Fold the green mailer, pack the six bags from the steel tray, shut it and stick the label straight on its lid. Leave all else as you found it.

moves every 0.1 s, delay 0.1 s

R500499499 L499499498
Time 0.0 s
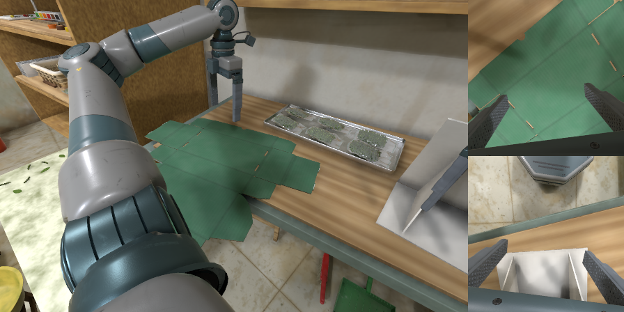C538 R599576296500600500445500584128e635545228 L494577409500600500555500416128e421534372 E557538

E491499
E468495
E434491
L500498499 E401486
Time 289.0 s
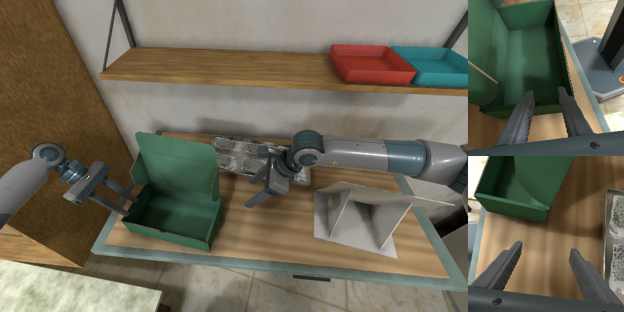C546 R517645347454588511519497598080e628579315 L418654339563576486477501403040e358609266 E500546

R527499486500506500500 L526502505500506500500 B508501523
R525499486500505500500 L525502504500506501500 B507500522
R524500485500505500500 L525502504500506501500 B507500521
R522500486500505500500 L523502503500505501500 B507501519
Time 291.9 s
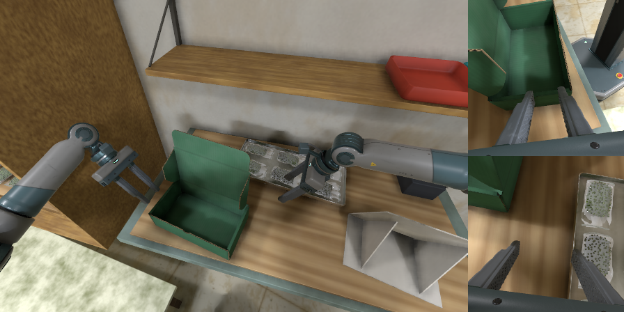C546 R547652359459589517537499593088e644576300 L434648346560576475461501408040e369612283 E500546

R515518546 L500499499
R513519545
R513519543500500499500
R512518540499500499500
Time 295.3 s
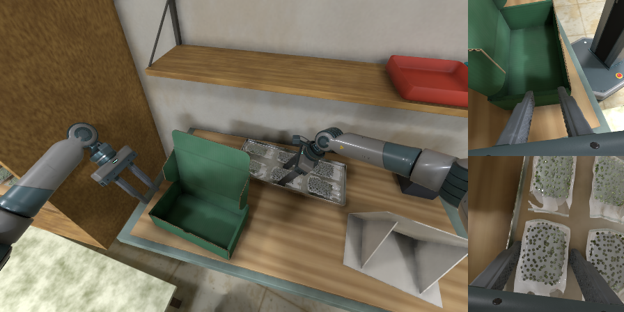C546 R554673389461591516537500593082e628586313 L434648346560576475461501408040e368612283 E500546

hold
R500498499500500500497
hold
R501498499500500500497
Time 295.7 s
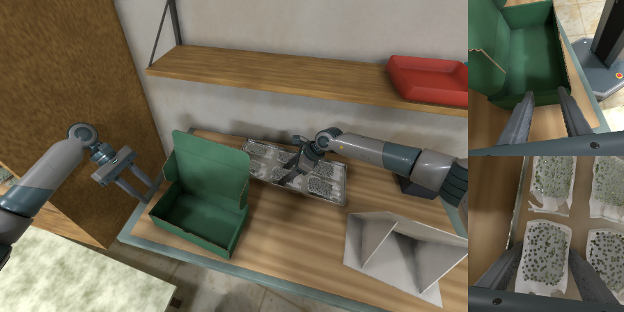C546 R554673389461591516537500593076e628586313 L434648346560576475461501408040e368612283 E500546

R501499499
R501499499501500500497
hold
R500499499500500500497
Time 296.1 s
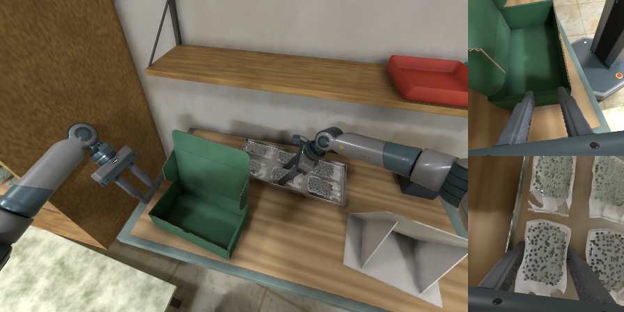C546 R554673389461591516537500593070e628586312 L434648346560576475461501408040e368612283 E500546

hold
R500499499500500500497
hold
R500499499500500500497
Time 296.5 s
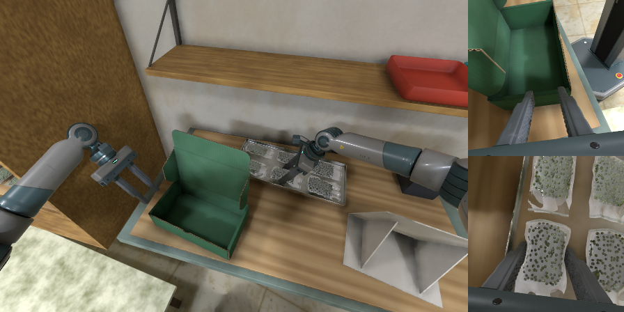C546 R554673389461591516537500593065e628586313 L434648346560576475461501408040e368612283 E500546

hold
R500499499500500500497
hold
R500499499500500500497
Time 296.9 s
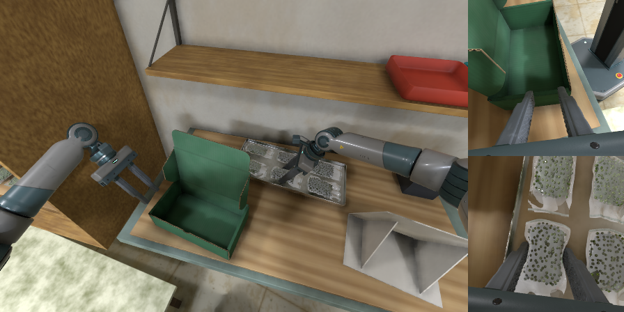C546 R554673389461591516537500593059e628586313 L434648346560576475461501408040e368612283 E500546

hold
R500499499500500500497
hold
R500499499501500500497
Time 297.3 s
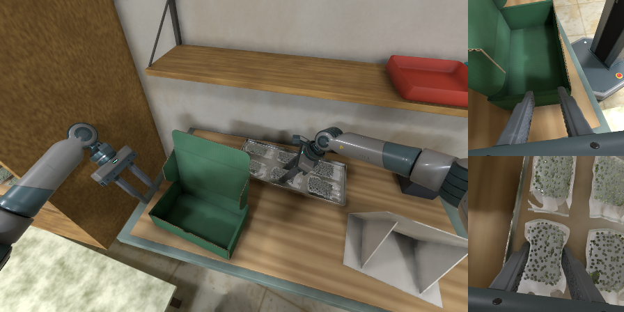C546 R554673389461591516537500593054e628586313 L434648346560576475461501408040e368612283 E500546

hold
R501499499500500500497
hold
R500499499500500500497
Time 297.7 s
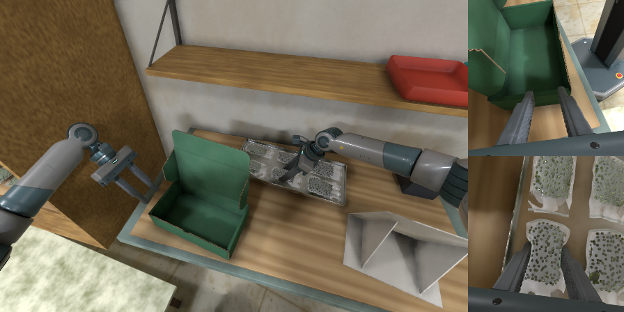C546 R554673389461591516537500593049e628586312 L434648346560576475461501408040e368612283 E500546

R500499499
R500499499500500500497
hold
R500499499500500500497
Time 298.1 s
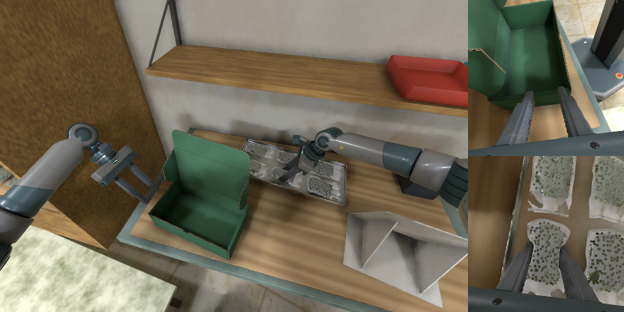C546 R554673389461591516537500593044e628586313 L434648346560576475461501408040e368612283 E500546

R500499499
R500499499500500500497
hold
R500499499500500500497
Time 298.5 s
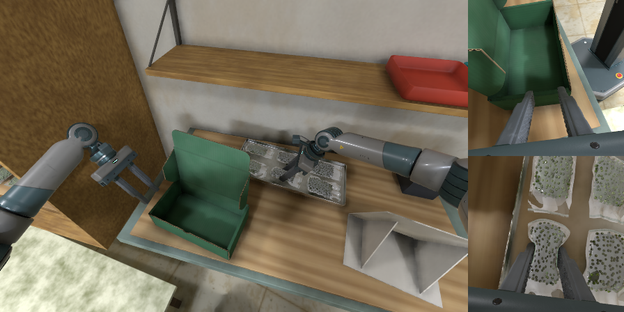C546 R554673389461591516537500593039e628586313 L434648346560576475461501408040e368612283 E500546

R500499499
R500499499500500500497
hold
R500499499500500500497
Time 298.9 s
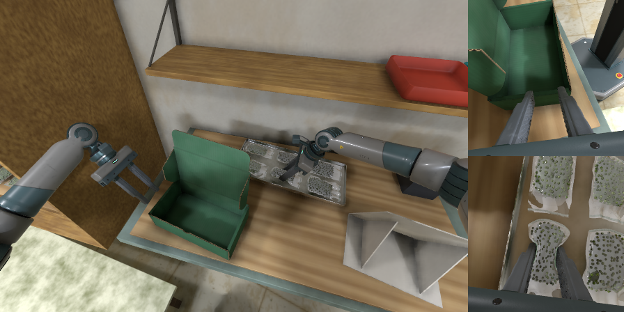C546 R554673389461591516537500593034e628586313 L434648346560576475461501408040e368612283 E500546

hold
R500499499500500500497
hold
hold
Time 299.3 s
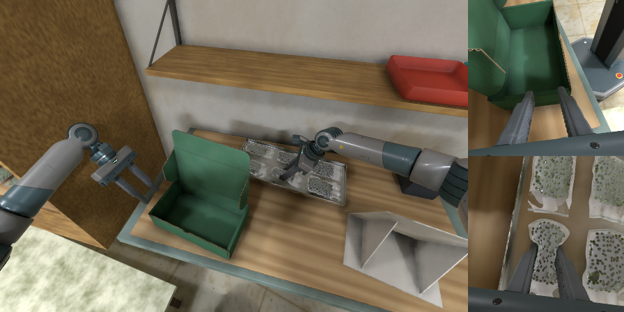C546 R554673389461591515537500593030e628586313 L434648346560576475461501408040e368612283 E500546

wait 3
R501499499501500500503
hold
R501499499500500500497
hold
